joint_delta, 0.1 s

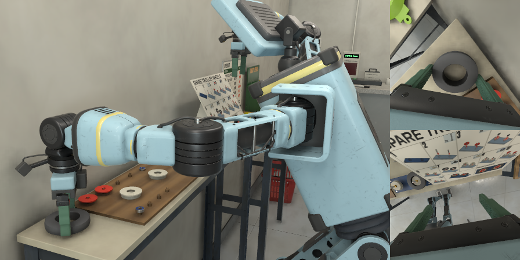R joints 17 129 44 113 -44 97 -135, 365 -300 285, 0 0 -100, 0 -100 0, 110. L joints 117 71 -89 74 -90 90 -142, 513 570 10, 0 0 -100, 57 -82 0, 99. Torso joints 380. Base. Camera -41 1190 421, 36 -90 -24, -93 -38 2

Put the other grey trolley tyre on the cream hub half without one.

R501499500500500500500500 L510502506510499516505490 B500500500
